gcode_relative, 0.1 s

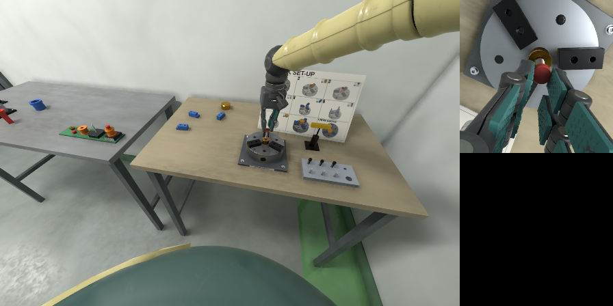R 621 337 140, 0 0 -100, -68 73 0, 17. Base. Head 44 44. Camera 109 57 522, 52 50 -69, 69 -72 0

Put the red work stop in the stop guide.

G91 G1 X-0.1 Y0.0 Z-0.9 A0.0 B0.0 C0.0 S0.0
